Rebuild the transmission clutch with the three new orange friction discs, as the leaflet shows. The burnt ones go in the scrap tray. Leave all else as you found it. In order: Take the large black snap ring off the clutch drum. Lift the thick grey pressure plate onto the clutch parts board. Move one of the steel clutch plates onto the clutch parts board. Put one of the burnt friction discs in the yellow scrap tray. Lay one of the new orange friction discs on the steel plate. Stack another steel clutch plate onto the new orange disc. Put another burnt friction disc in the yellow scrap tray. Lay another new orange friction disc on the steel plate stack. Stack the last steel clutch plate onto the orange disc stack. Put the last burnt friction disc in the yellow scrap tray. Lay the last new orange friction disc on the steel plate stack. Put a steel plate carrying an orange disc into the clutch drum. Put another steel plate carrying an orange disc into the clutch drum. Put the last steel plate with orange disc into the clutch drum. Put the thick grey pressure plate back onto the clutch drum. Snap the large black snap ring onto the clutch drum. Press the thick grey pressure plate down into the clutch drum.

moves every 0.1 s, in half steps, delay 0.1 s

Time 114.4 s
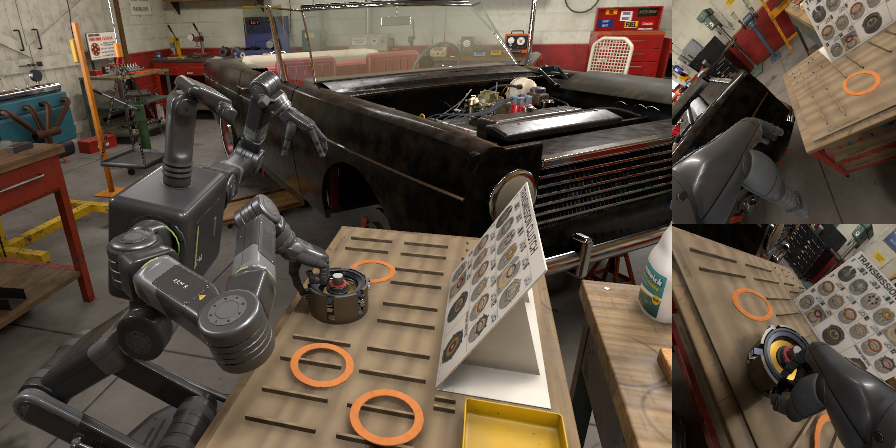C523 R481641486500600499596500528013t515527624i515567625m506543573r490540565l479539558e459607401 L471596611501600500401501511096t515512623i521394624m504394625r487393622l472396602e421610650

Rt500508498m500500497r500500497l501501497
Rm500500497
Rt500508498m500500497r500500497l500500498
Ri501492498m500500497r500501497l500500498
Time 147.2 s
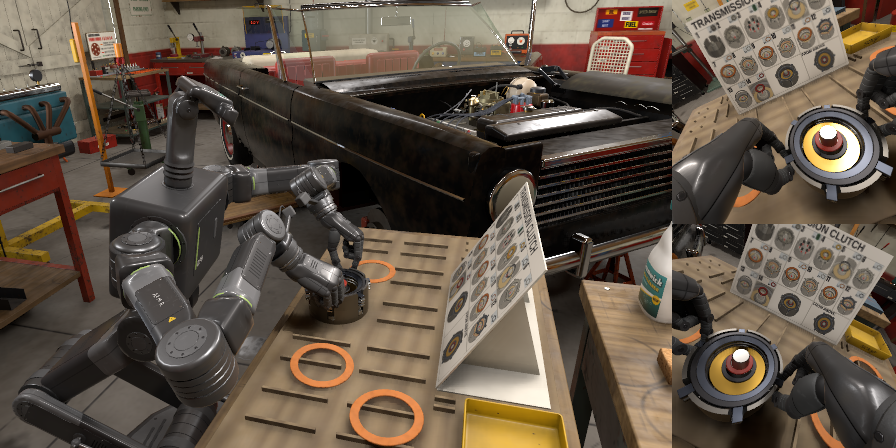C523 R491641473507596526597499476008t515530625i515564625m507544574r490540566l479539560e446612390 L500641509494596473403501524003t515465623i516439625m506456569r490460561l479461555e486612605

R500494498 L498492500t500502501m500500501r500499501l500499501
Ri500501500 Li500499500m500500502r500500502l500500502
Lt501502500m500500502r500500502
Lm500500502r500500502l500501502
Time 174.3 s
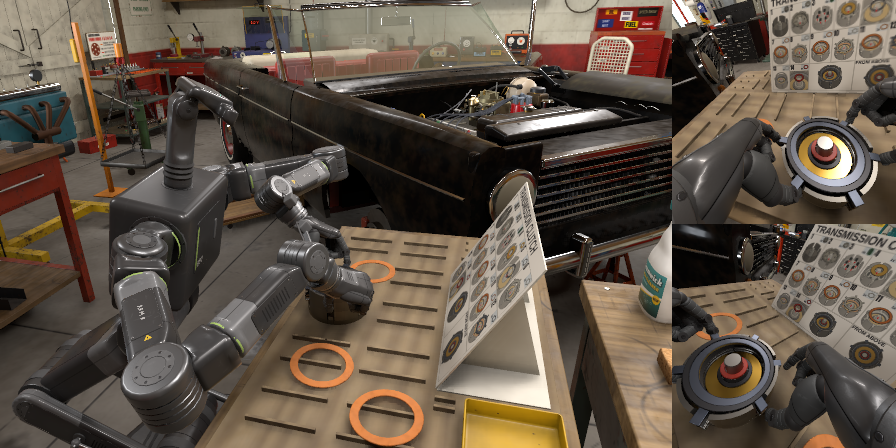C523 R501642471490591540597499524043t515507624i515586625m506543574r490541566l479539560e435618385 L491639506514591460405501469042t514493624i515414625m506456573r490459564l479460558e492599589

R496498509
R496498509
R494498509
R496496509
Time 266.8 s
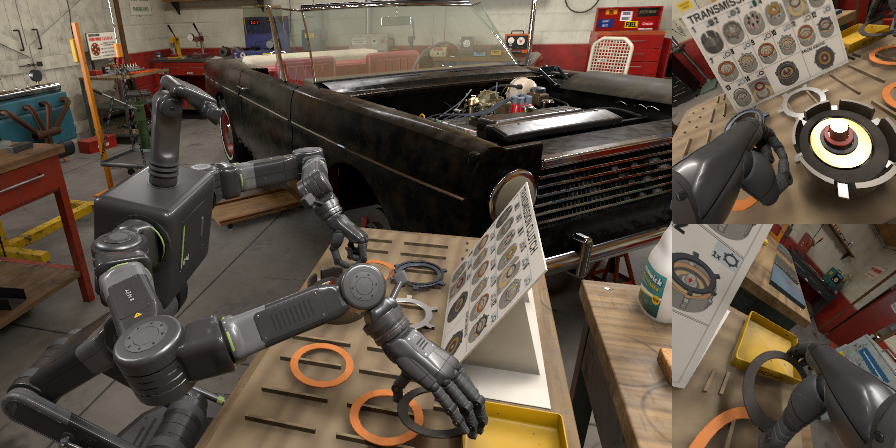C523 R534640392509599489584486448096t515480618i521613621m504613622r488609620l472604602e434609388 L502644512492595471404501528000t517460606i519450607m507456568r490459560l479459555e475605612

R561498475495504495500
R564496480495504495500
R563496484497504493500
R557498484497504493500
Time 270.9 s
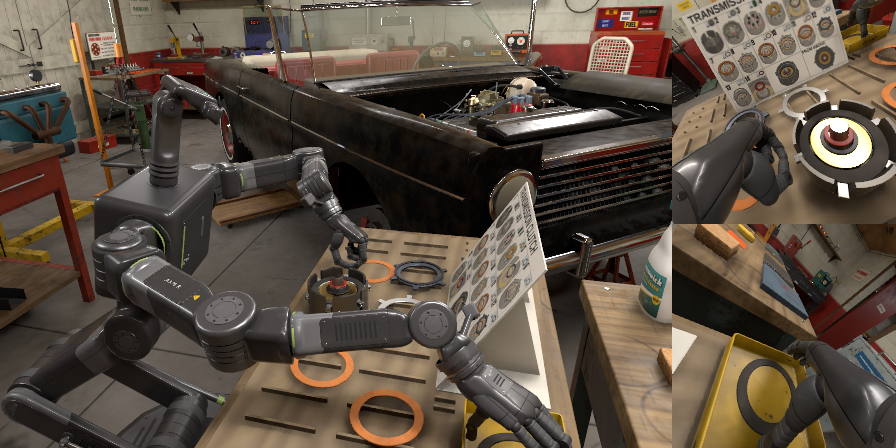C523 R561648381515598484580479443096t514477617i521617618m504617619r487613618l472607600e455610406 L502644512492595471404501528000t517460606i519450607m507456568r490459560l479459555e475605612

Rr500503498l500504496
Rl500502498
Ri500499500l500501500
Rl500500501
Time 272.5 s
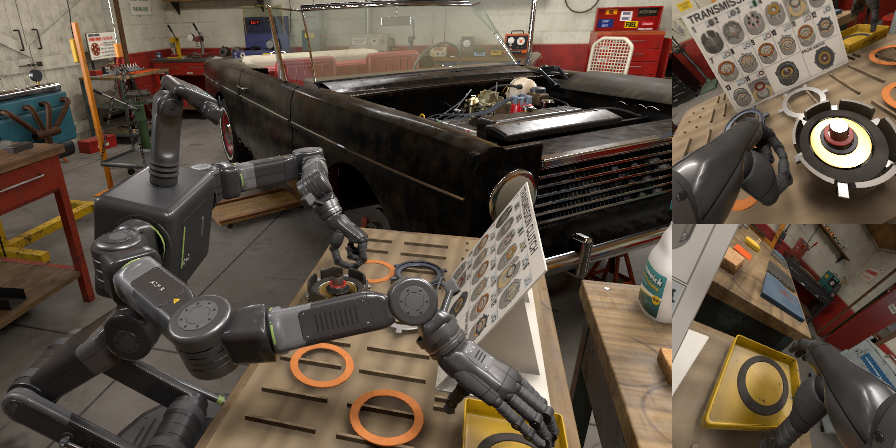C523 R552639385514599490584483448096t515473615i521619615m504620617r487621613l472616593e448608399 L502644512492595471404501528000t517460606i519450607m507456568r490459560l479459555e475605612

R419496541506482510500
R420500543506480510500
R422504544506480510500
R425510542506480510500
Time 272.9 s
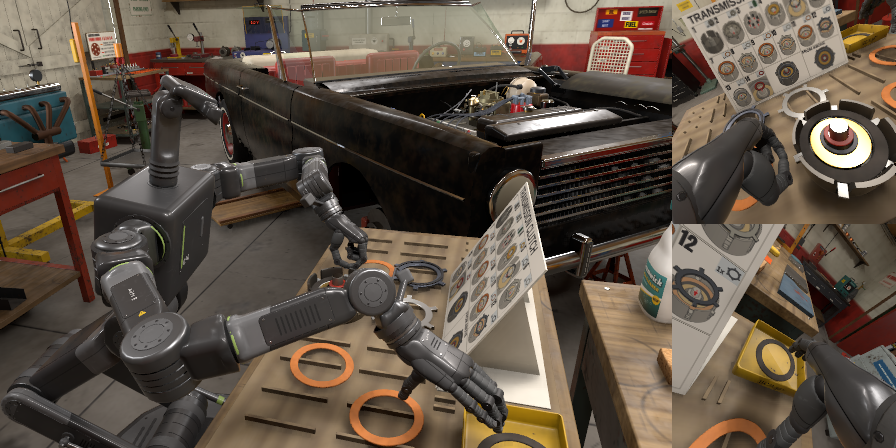C523 R536638393510599495590489458096t515473615i521619615m504620617r487621613l472616593e435608389 L502644512492595471404501528000t517460606i519450607m507456568r490459560l479459555e475605612

R427514541504478511500
R432518538504478511500
R439522533504480509500
R451528528505484507500
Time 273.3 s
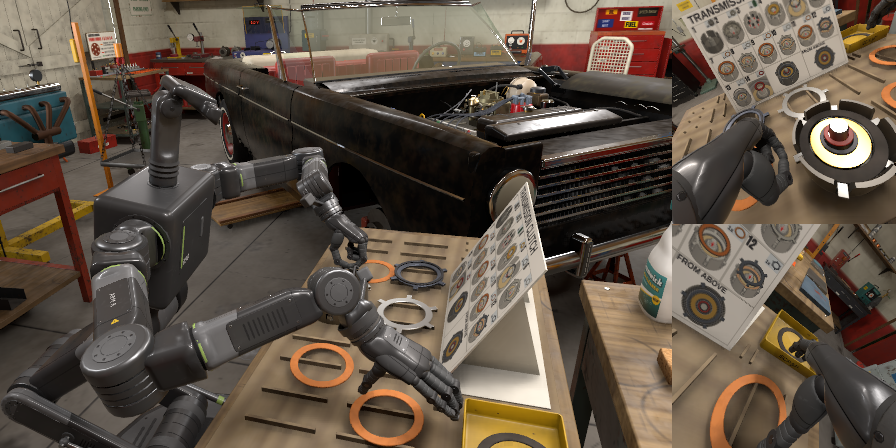C523 R522642401504600498596496472096t515473615i521619615m504620617r487621613l472616593e424609384 L502644512492595471404501528000t517460606i519450607m507456568r490459560l479459555e475605612

R467528519503488505500
R481524512501492504500
R488516506
R495508505500498500500
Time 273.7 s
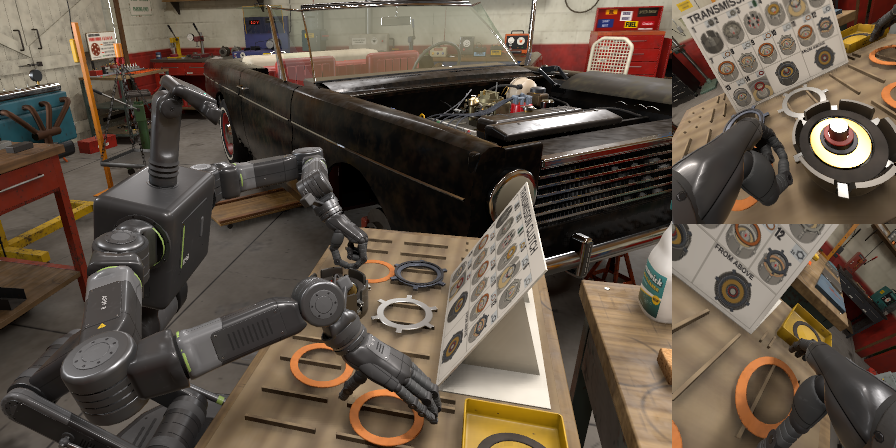C523 R516647404501600499598499479096t515473615i521619615m504620617r487621613l472616593e418610381 L502644512492595471404501528000t517460606i519450607m507456568r490459560l479459555e475605612

hold
hold
R498498502
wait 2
R500500502
R500504502
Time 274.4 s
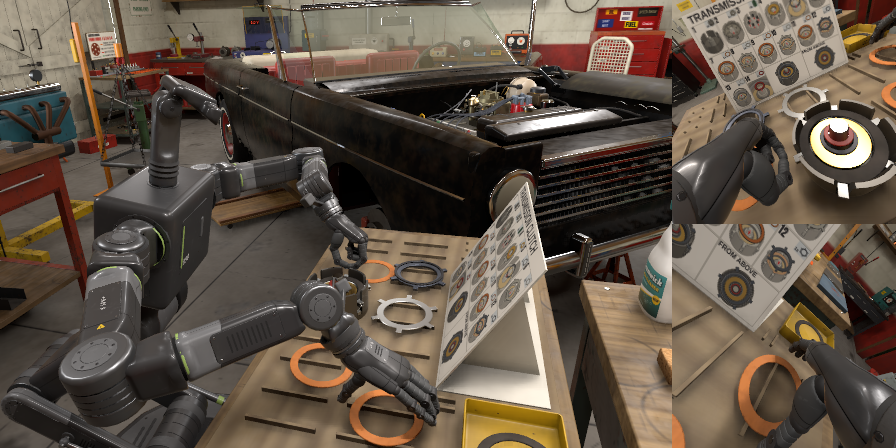C523 R515649404501600499598499479096t515473615i521619615m504620617r487621613l472616593e417611381 L502644512492595471404501528000t517460606i519450607m507456568r490459560l479459555e475605612

R500508502
R500512502
R500514502
R500512502
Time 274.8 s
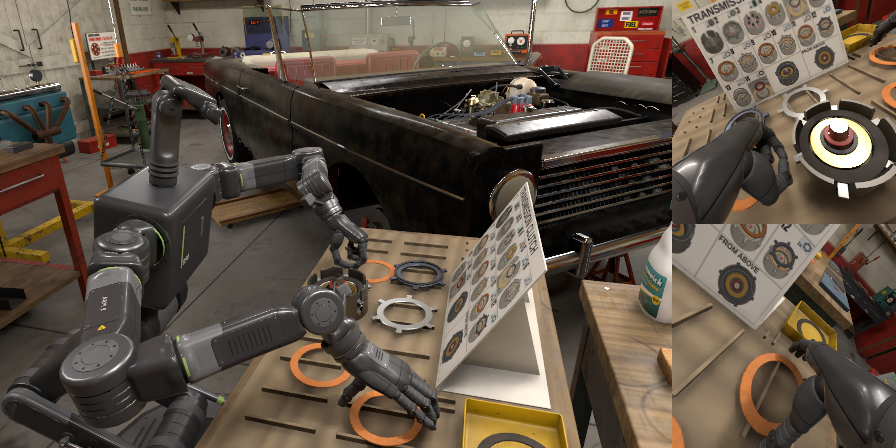C523 R516651404501600499598499479096t515473615i521619615m504620617r487621613l472616593e417611381 L502644512492595471404501528000t517460606i519450607m507456568r490459560l479459555e475605612

R500510502
R497506503
R497502503
hold
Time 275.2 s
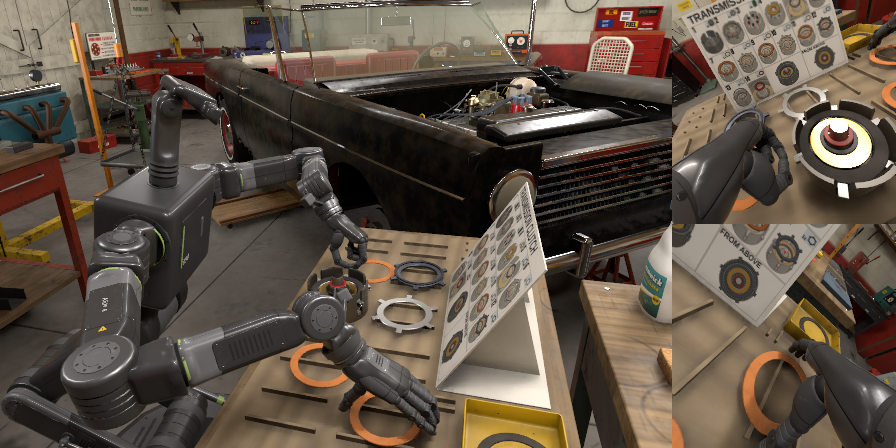C523 R516653404501600499598499479096t515473615i521619615m504620617r487621613l472616593e417612381 L502644512492595471404501528000t517460606i519450607m507456568r490459560l479459555e475605612

hold
Rt500504503i500497503m500495504r500494504l500495504
Rt500511507i500491507m500489508r500489507
Rt500512507i500489508m500489507r500489507l500495504
Rt500503501i500499500m500500499r500496502l499498501
Rt501502500i500497501m500495501r500498501l499499501
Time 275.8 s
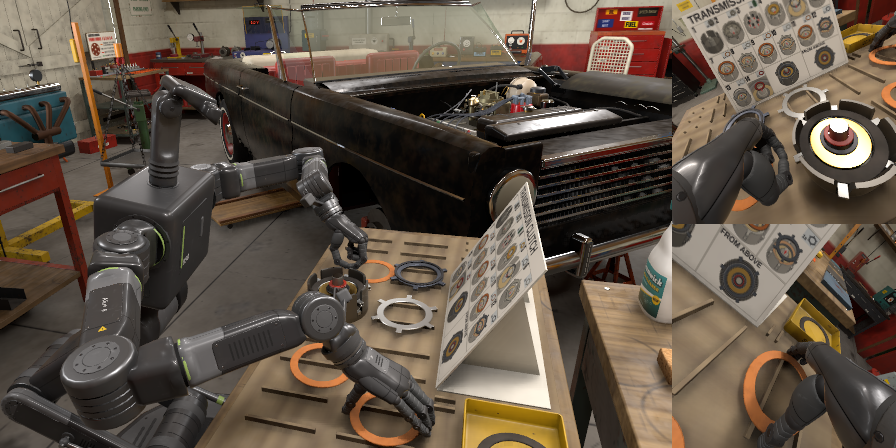C523 R516653405501600499598499479096t515479619i521614620m504613622r487613618l473609599e417612381 L502644512492595471404501528000t517460606i519450607m507456568r490459560l479459555e475605612

Rt503507503i500495502
Rt500510504m500497501r500496502l500497502
Rm500500499l500497502
Rt498510503
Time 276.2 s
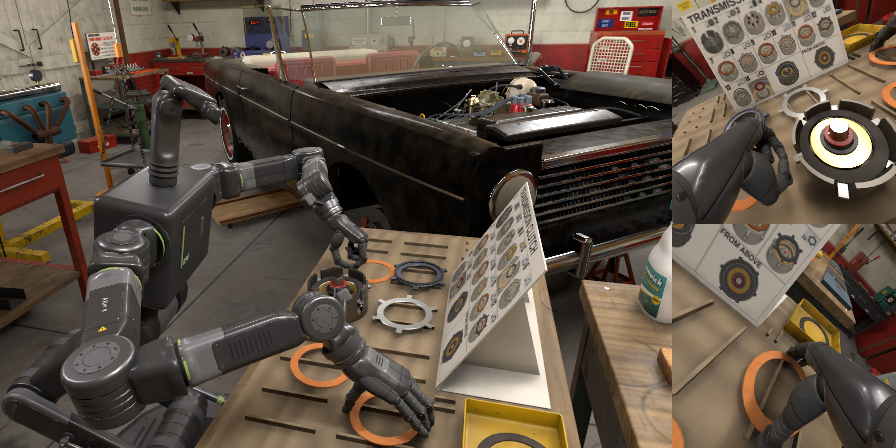C523 R516653405501600499598499479096t516479620i522612621m504612623r487609621l472606601e417612381 L502644512492595471404501528000t517460606i519450607m507456568r490459560l479459555e475605612

Rm501498500r501500500
hold
hold
hold
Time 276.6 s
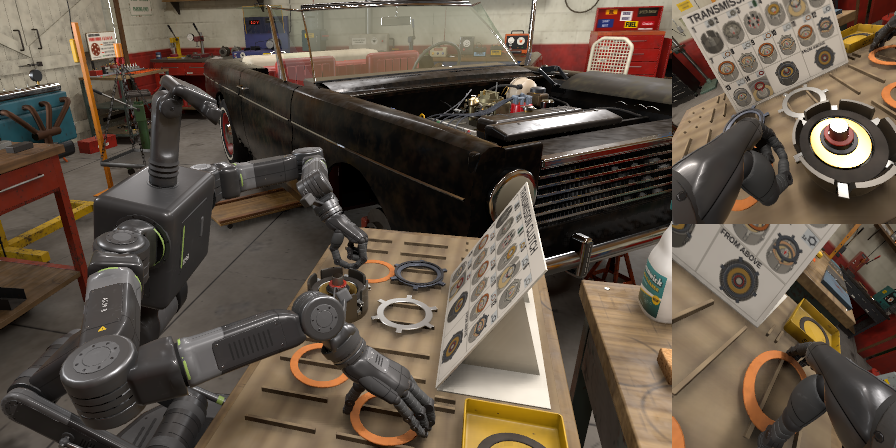C523 R516653405501600499598499479096t515481620i522613621m504614622r488609621l472604602e417612381 L502644512492595471404501528000t517460606i519450607m507456568r490459560l479459555e475605612

R498500502
R498502502
hold
R500502502
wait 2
R498498502
R498496502
R498490502t500507503r499498500
R500486502
R500486502
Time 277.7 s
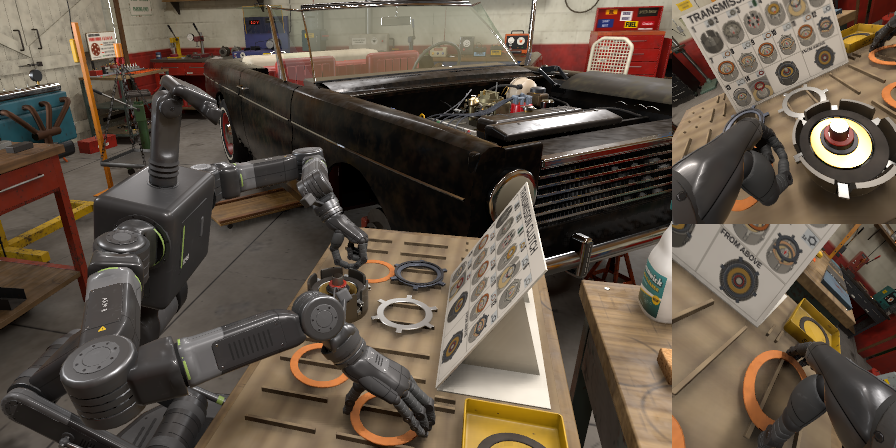C523 R516653405501600499598499479096t515481620i522613621m504614621r488609621l472604602e417612381 L502644512492595471404501528000t517460606i519450607m507456568r490459560l479459555e475605612

R498488502m500497501r500501500
R498492502
hold
hold
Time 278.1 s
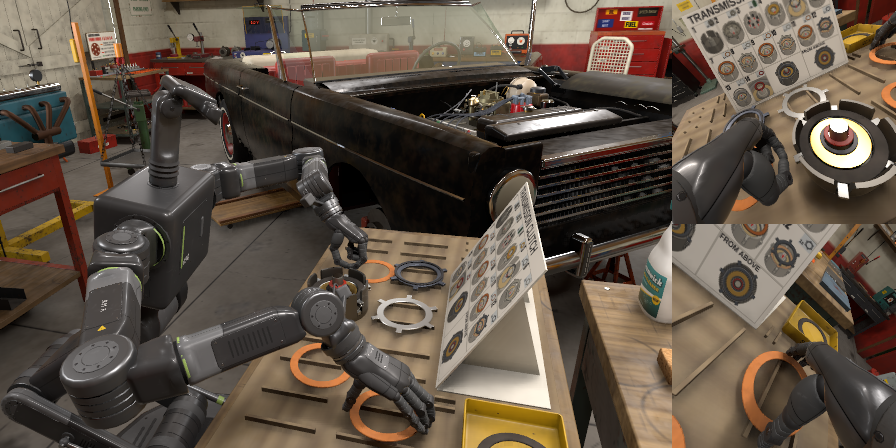C523 R516652404501600499598499479096t515481620i522613621m504613622r487609620l472604602e417612381 L502644512492595471404501528000t517460606i519450607m507456568r490459560l479459555e475605612

R499496506
R497492512
R497490520502500500500
R498488528
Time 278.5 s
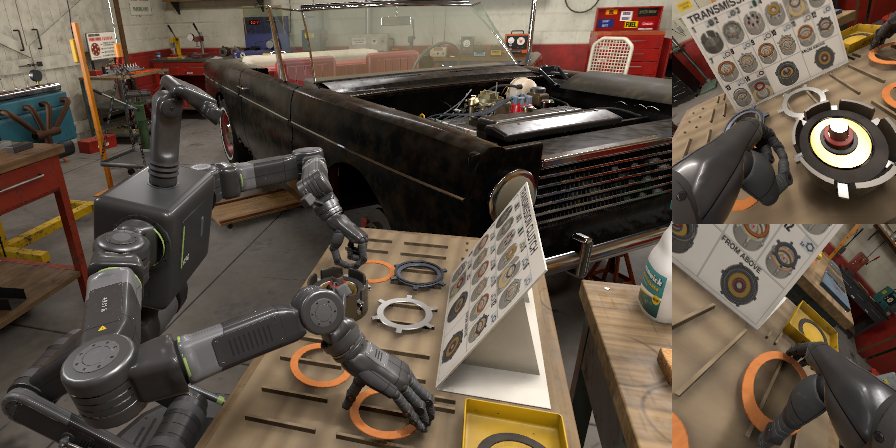C523 R515651406501600500598499479096t515481620i522613621m504613622r487609620l472604602e418612381 L502644512492595471404501528000t517460606i519450607m507456568r490459560l479459555e475605612

R501488539
R505488550502498498500
R508490561
R510492566
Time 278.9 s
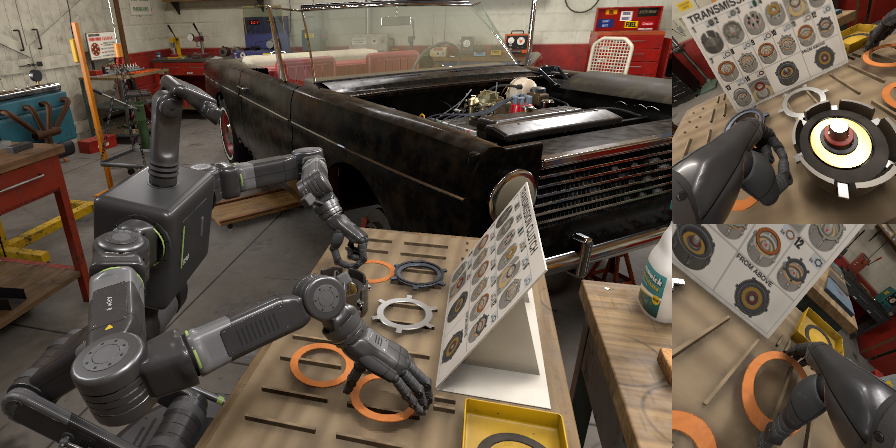C523 R516649414501600501598499480096t515481620i522613621m504613622r487609620l472604602e420612382 L502644512492595471404501528000t517460606i519450607m507456568r490459560l479459555e475605612

R514494573500498500500
R516496575e548498523
R518496576500496500500
R518496574
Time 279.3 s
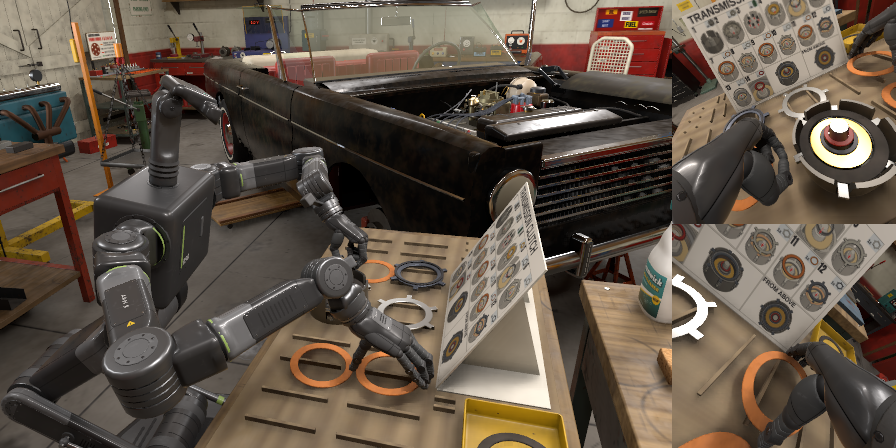C523 R519649428501600502598499481096t515481620i522613621m504613622r487609620l472604602e429612386 L502644512492595471404501528000t517460606i519450607m507456568r490459560l479459555e475605612

R519496576
R519496576500498500500
R519496576
R520496574502498498500
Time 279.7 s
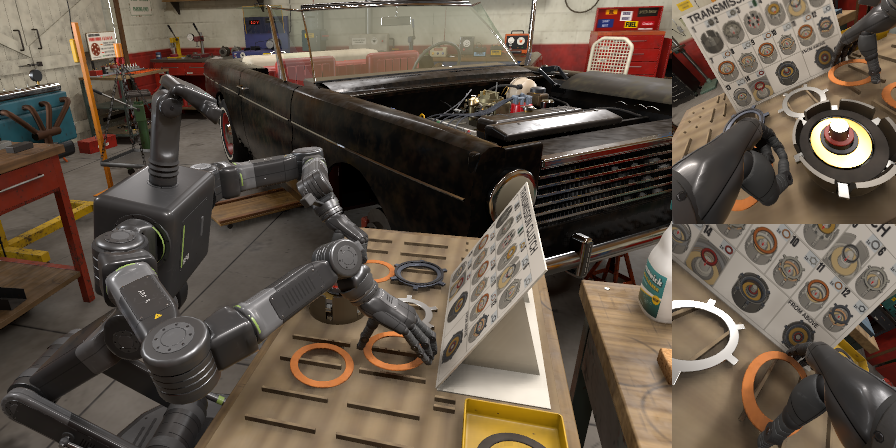C523 R524649444501600502599500483096t515481620i522613621m504613622r487609620l472604602e439613392 L502644512492595471404501528000t517460606i519450607m507456568r490459560l479459555e474605612

R518496574502496498500
R516498573
R516498573
R516498573500498500500
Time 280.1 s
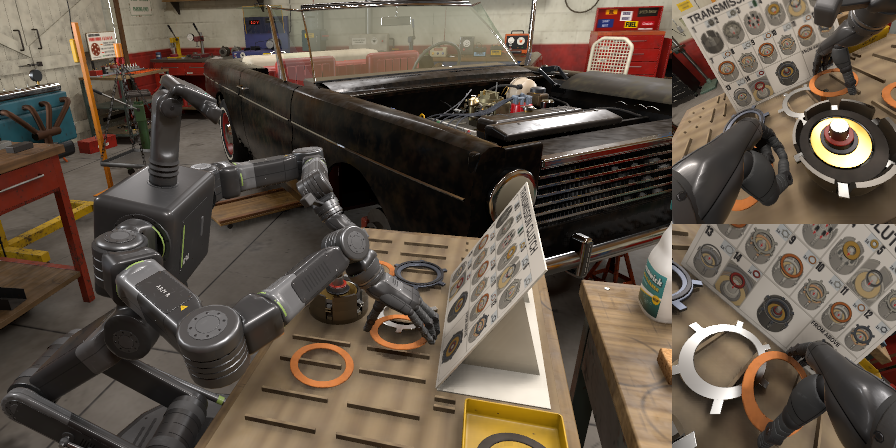C523 R528649459501600503599499485096t515481620i522613621m504613622r487609620l472604602e449613401 L502644512492595471404501528000t517460606i519450607m507456568r490459560l479459555e474605612

R515498569
R512500564500498498500
R510502556i499496501r500499500
R508504545
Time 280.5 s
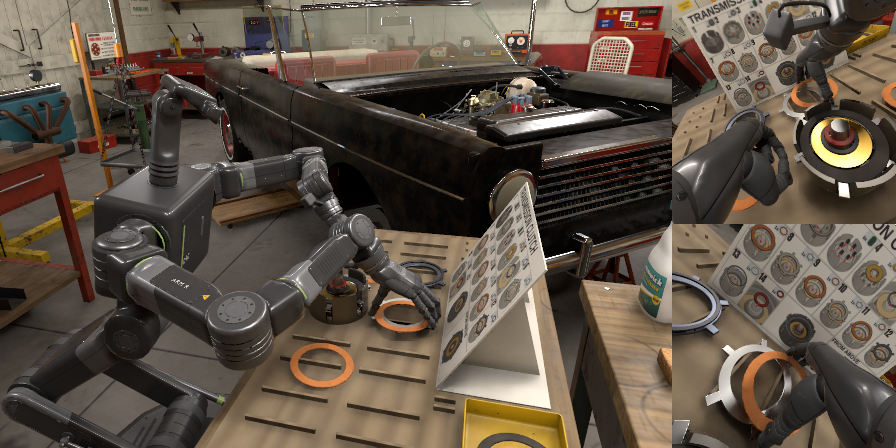C523 R531649473501600503599499486096t515481620i522612621m504613622r487609620l472604602e457613410 L502644512492595471404501528000t517460606i519450607m507456568r490459560l479459555e474605612

R507504532
R505504524
R503502513
R501500506
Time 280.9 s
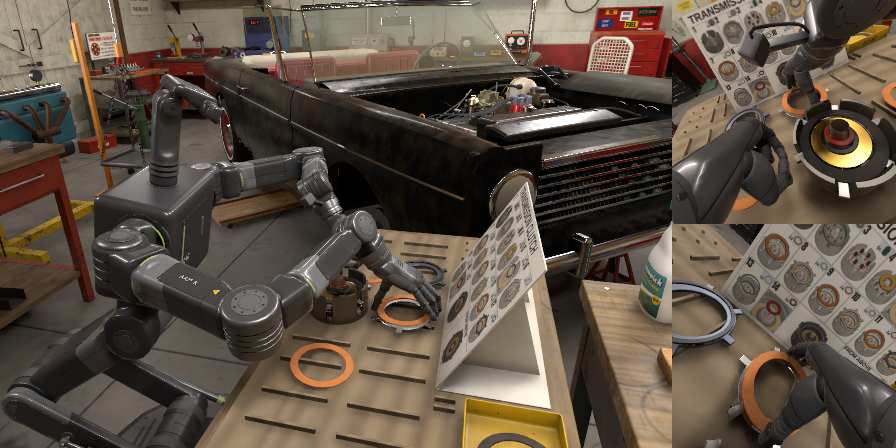C523 R533650479501600503599499486096t515481620i521612621m504613622r487609620l472604602e461614416 L502644512492595471404501528000t517460606i519450607m507456568r490459560l479459555e474605612

hold
R498498502
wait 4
R498498498
hold
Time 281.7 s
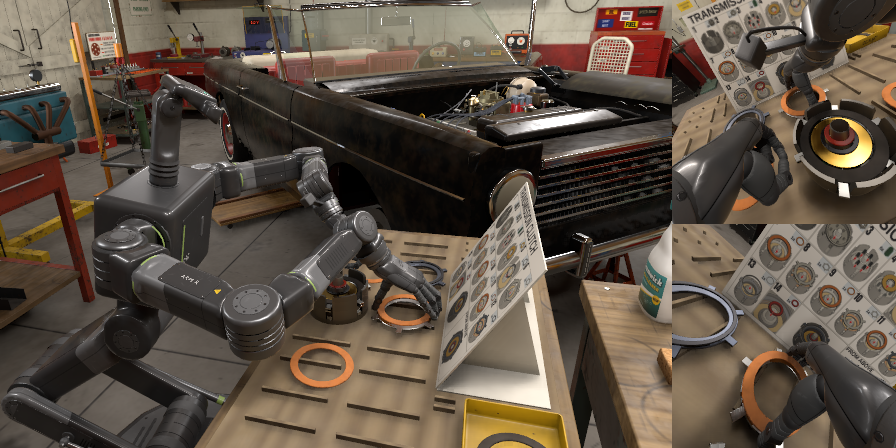C523 R533651480502600503599499486096t515481620i521612621m504613622r487609620l472604602e462614417 L502644512492595471404501528000t517460606i519450607m507456568r490459560l479459555e474605612

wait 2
R496498499
R497500497
R497502497
R497504497
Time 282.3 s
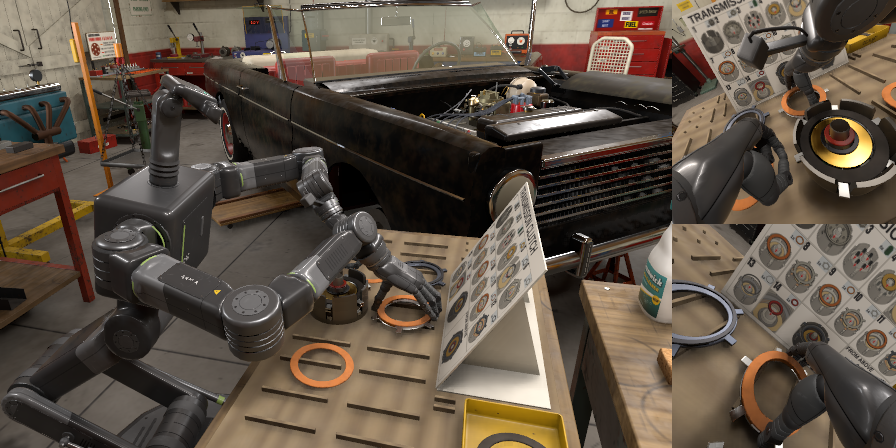C523 R533651479502600503599499486096t515481620i521612621m504613622r487609620l472604602e461614416 L502644512492595471404501528000t517460606i519450607m507456568r490459560l479459555e474605612

R497504497
R498504498
R498504500
R498504500
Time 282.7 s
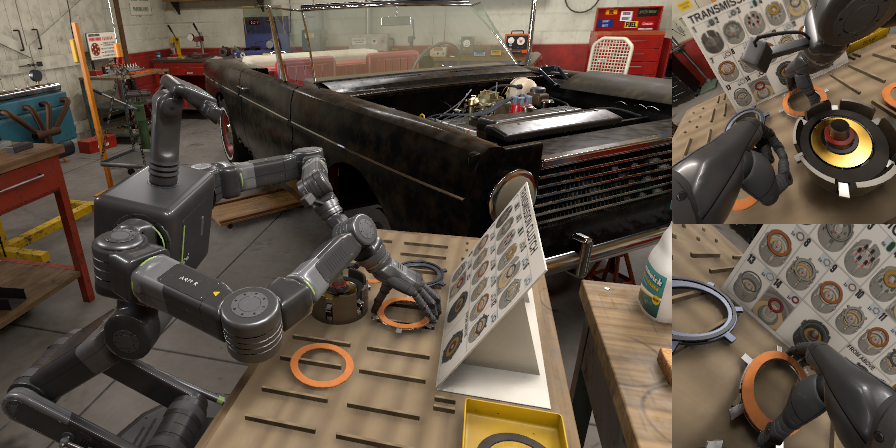C523 R533652479501600503599499486096t515481620i521613621m504613622r487609620l472604602e461615416 L502644512492595471404501528000t517460606i519450607m507456568r490459560l479459555e474605612

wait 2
R498500500
hold
R498498502
R500498502
hold
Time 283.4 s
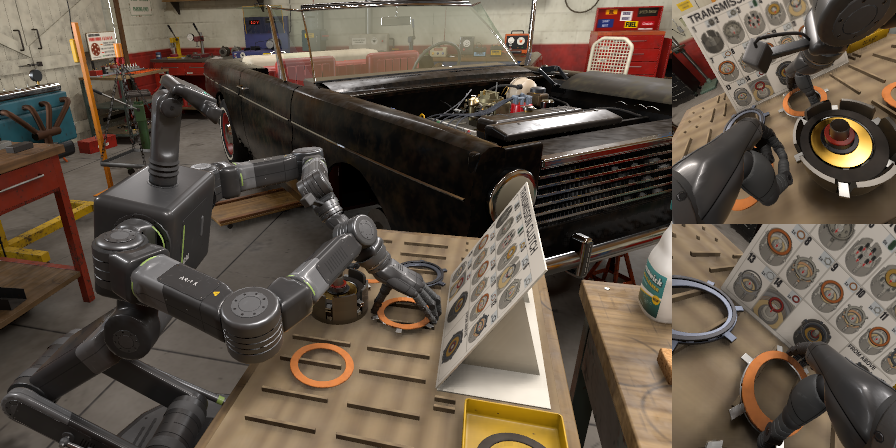C523 R533652479501600503599499486096t515480620i521613621m504613622r487609620l472604602e461615416 L502644512492595471404501528000t517460606i519450607m507456568r490459560l479459555e474605612

R500500502
hold
R498502502
hold
hold
R498498500
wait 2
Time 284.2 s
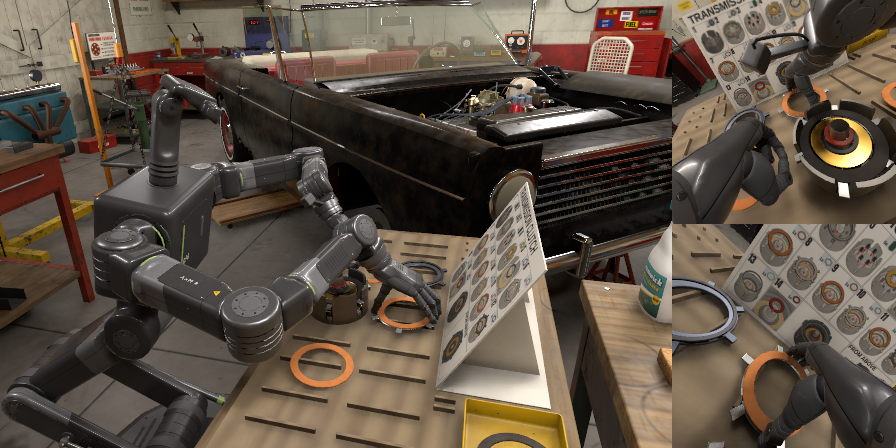C523 R533652479501600503599499486096t514480620i521612621m504613622r487609620l472604602e461615416 L502644512492595471404501528000t517460606i519450607m507456568r490459560l479459555e474605612

hold
R498498500500500500500
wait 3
Rr500501500
Rt500503501i500498501m500499500
Rt500499500i500501500m500501500r500499500
Ri500501499m500501499r500500499l500501499
Rt500499499i500501499m500502499r500502499l500502499
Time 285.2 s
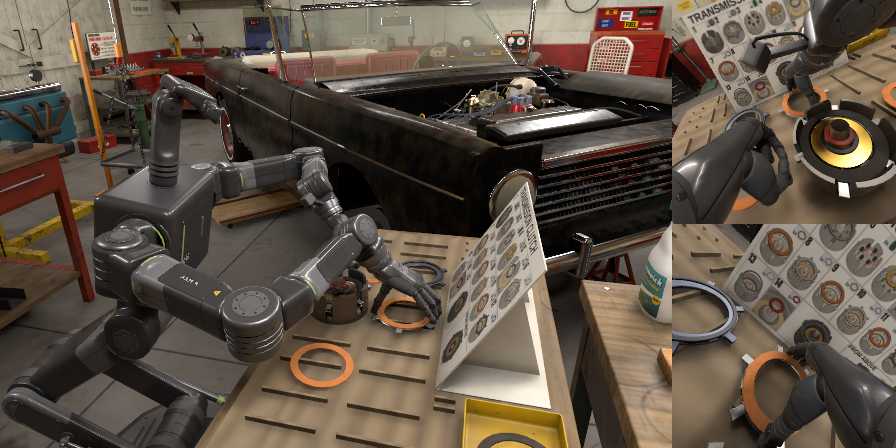C523 R533652479501600503599500486096t514479620i521614620m504614622r487609620l472604603e461615416 L502644512492595471404501528000t517460606i519450607m507456568r490459560l479459555e474605612

Rt500497498i500502498m500502498r500503498l500504497
Rt500495497i500504498m500504498r500504498l500503498
Rt500494495i500505496m500505496r500507495l500508494
Rt499498497i500502498m500502498r500507496
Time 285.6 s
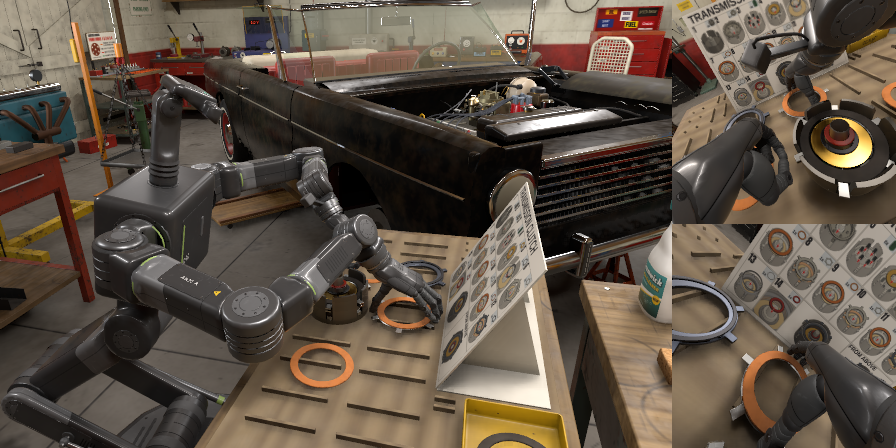C523 R533653479501600503599499486096t514475617i522617618m504617619r487613618l473605602e461615416 L502644512492595471404501528000t517460606i519450607m507456568r490459560l479459555e474605612

Rt498501499
Rt501502500l500504497
Rt502501501l500504497
Rl499504497
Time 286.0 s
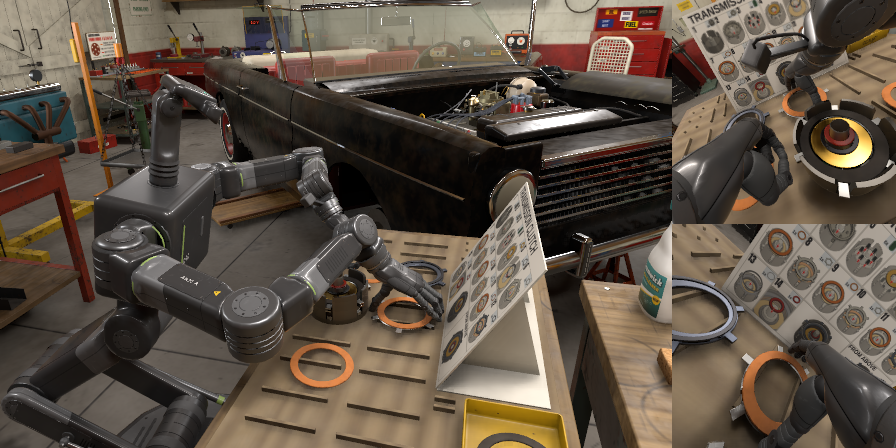C523 R533653479501600503599499486096t514475615i522618616m504619618r487619614l473611597e461615416 L502644512492595471404501528000t517460606i519450607m507456568r490459560l479459555e474605612

Rl499503497
Rl499502498
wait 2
R498496502
R496492501
R496482501
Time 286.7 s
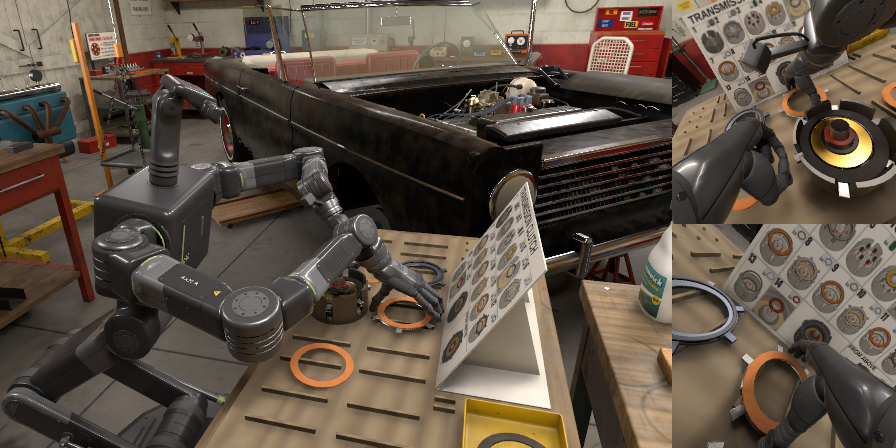C523 R533652479501600503599499486096t515476616i522618616m504619618r487619614l472613596e461615416 L502644512492595471404501528000t517460606i519450607m507456568r490459560l479459555e474605612

R496474499
R495470493
R489470483502502498500
R483472467504504499500
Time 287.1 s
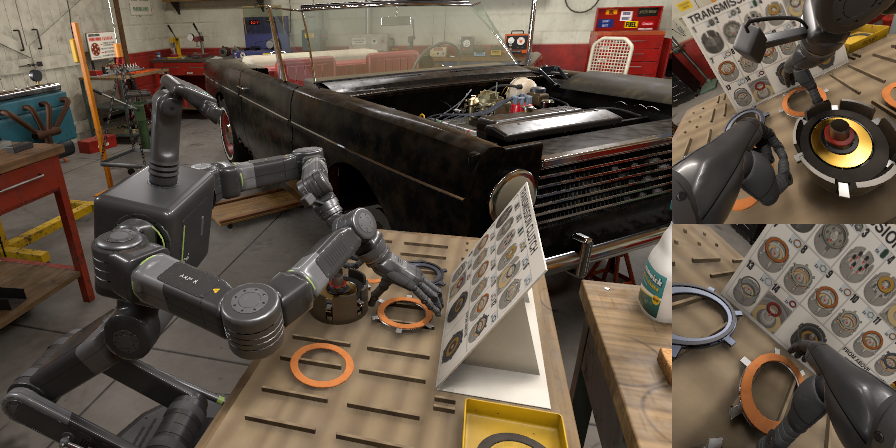C523 R532648479501600503599499486096t515476616i522618616m504619618r487619614l472613596e461613416 L502644512492595470404501528000t517460606i519450607m507456568r490459560l479459555e474605612

R476478451508506500500
R469486438508508500500
R462488432511510498500
R456490441511510498500
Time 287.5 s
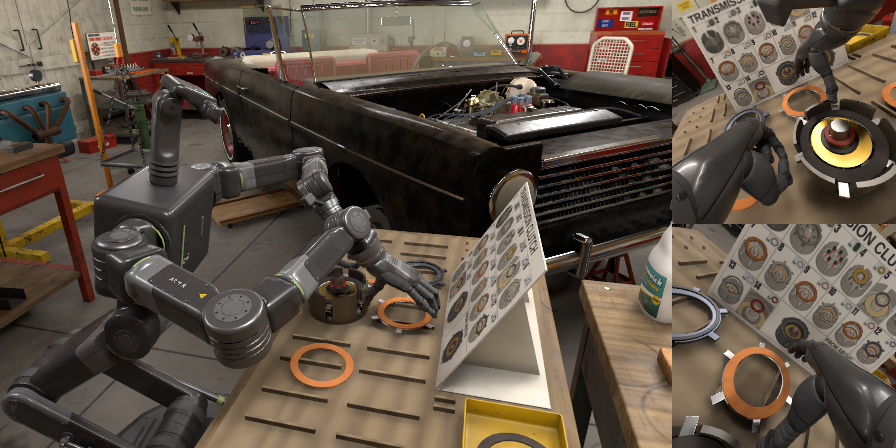C523 R529644472502600507599499483096t515476616i522618616m504619618r487619614l472613596e456612408 L502644512492595470404501528000t517460606i519450607m507456568r490459560l479459555e474605612

R451490456510508500500
R440494476508506500500
R431496495508504500500
R426498510509504498500
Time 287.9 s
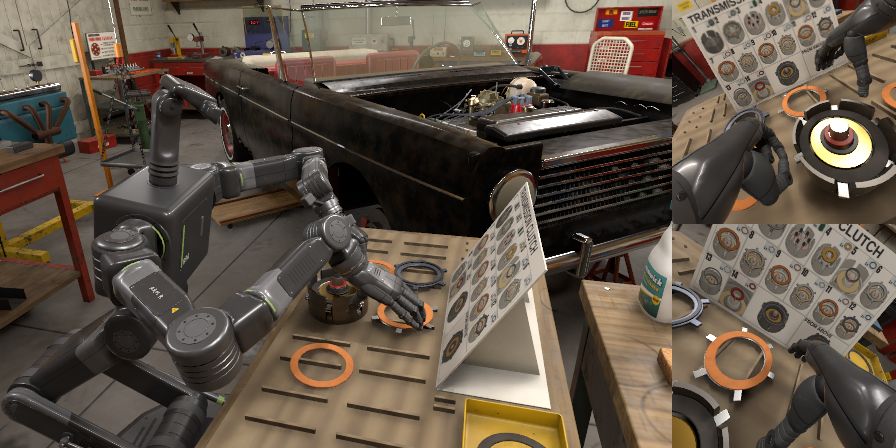C523 R518643461504599514597500476096t515476616i522618616m504619618r487619614l472613596e445613397 L502644512492595471404501528000t517460606i519450607m507456568r490459560l479459555e474605612

R420498517509502498500
R417500522506502499500
R423498521506502499500
R432498519506502499500
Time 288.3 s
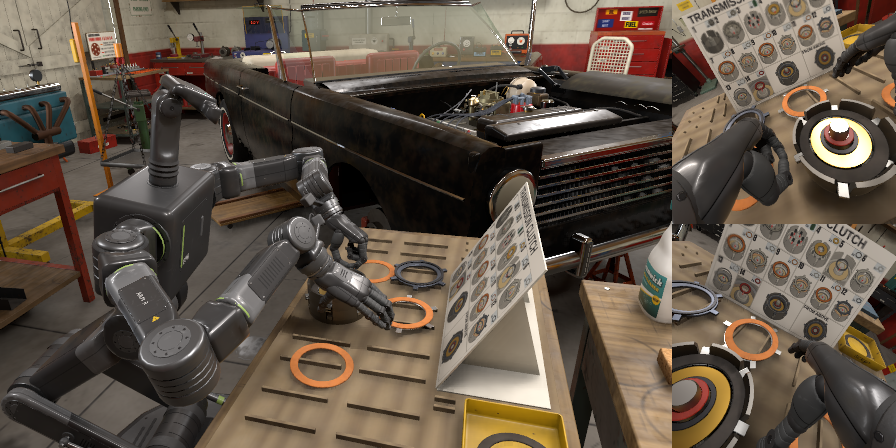C523 R503643464506598520597499474096t515476616i522618616m504619618r487619614l472613596e438614392 L502644512492595471404501528000t517460606i519450607m507456568r490459560l479459555e474605612

R441500515506502499500
R457500511
R472498508504500501500
hold
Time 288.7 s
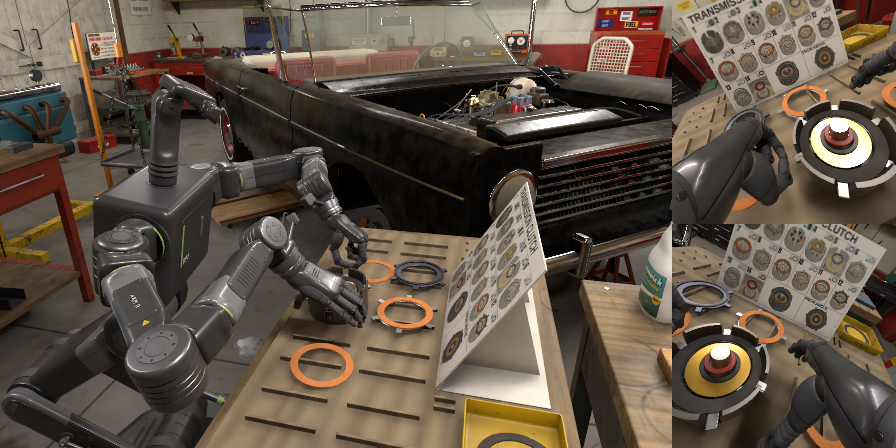C523 R491643467507597523596500472096t515476616i522618616m504619618r487619614l472613596e435614390 L502644512492595471404501528000t517460606i519450607m507456568r490459560l479459555e474605612

hold
hold
hold
hold
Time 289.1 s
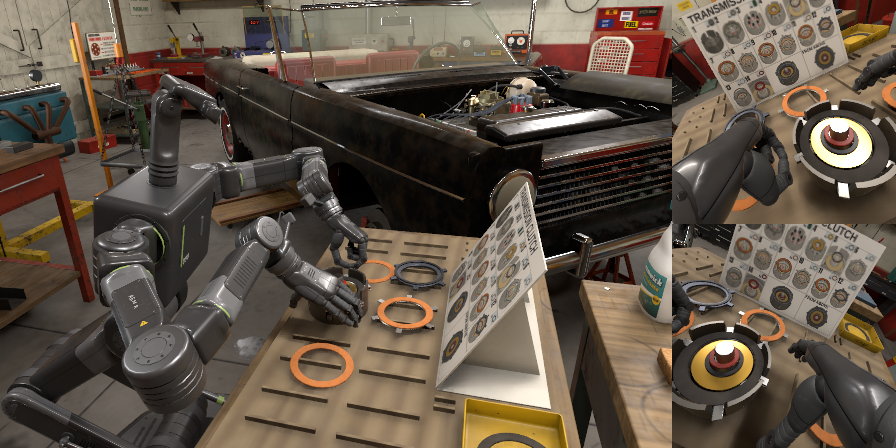C523 R489643467507597525596500473096t515476616i522618616m504619618r487619614l472613596e434614389 L502644512492595471404501528000t517460606i519450607m507456568r490459560l479459555e474605612

hold
R499498504
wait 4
Rt500502501i499498502m500491502r500498501
Rt500505504i496494505m500465500r500477504l500493505
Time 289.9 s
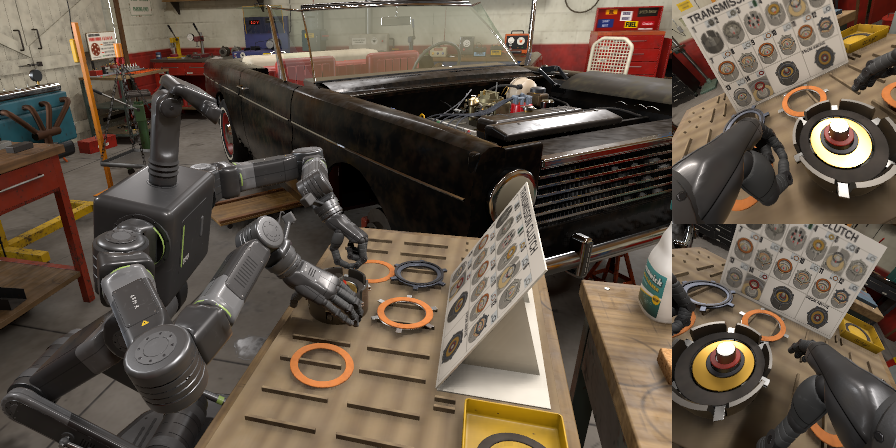C523 R490643468507597525596500473096t515476616i522618616m504619618r487619614l472613596e435614390 L502644512492595471404501528000t517460606i519450607m507456568r490459560l479459555e474605612

Rt501509505i495490506m501439481r501436489l503458510
Rt501510505i495489505m502441463r503429461l506432488
Rt499508504m502465461r502454451l506440459
Rt499504502r502486469l503474457
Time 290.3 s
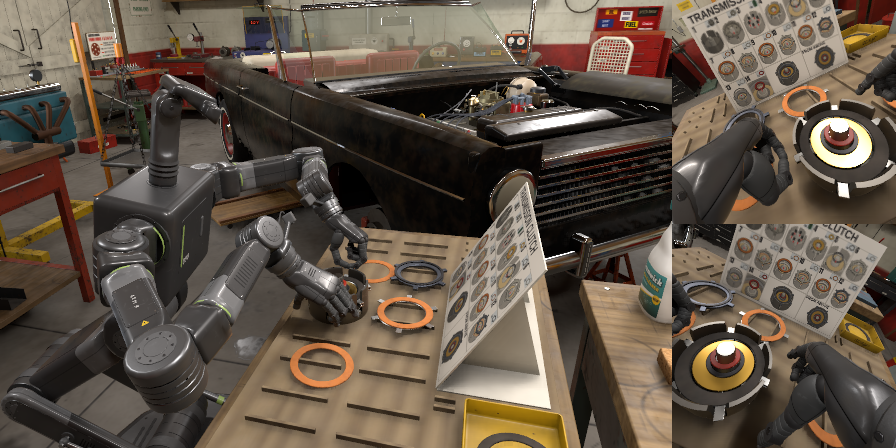C523 R490643468507597525596500473084t516484621i516609623m505556600r488554602l475566605e435614390 L502644512492595471404501528000t517460606i519450607m507456568r490459560l479459555e474605612

Rl501496478
Rm500499496r500500498
Rr500500495l501500496
Rt500502501i500494502
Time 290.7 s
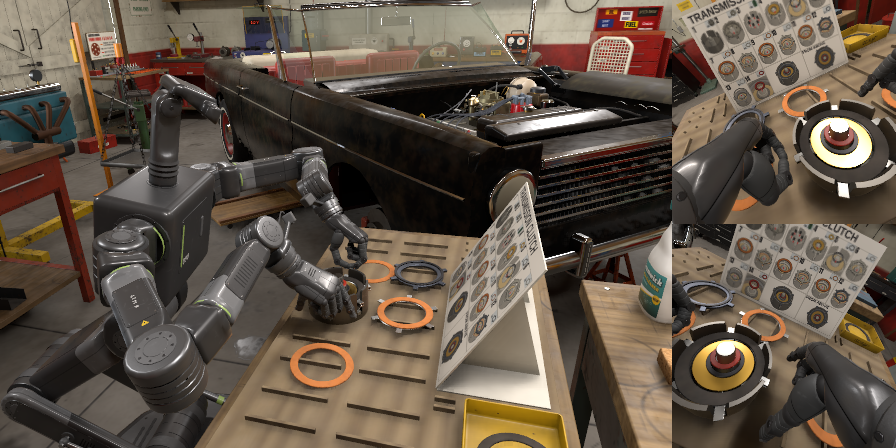C523 R490643468507597525596500473072t515488623i515606624m506544576r490540571l479539563e435614390 L502644512492595471404501528000t517460606i519450607m507456568r490459560l479459555e474605612

Rt500505502i500490502
R498500502t500505501l500500499
Rt500505501i500495500 L498500500
R499502504t500505500i500497500 L498500500502500498500
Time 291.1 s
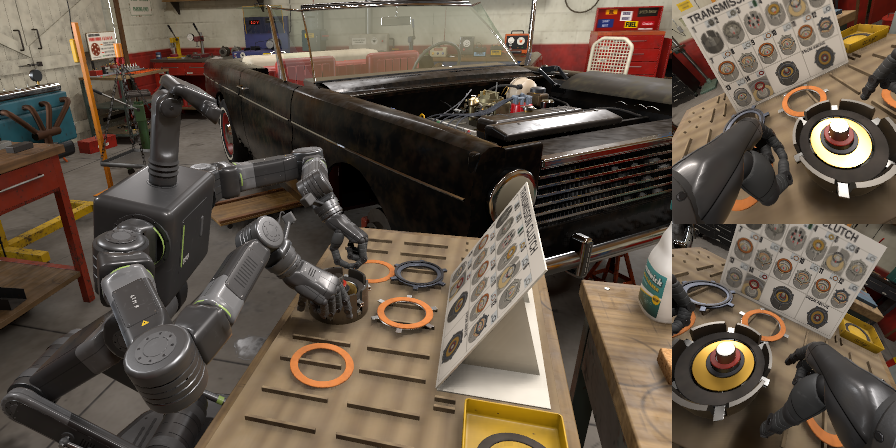C523 R490643468507597525596500473063t515492624i515596626m506544574r490540566l479539560e435614390 L502644512492595471404501528000t517460606i519450607m507456568r490459560l479459555e474605612

R499502504t500505500i500496500 L498502500
R499502504t500504500i500496500
R500502502t500504500i500497499 L498502500502500500500
R499502504t500505500i500496496
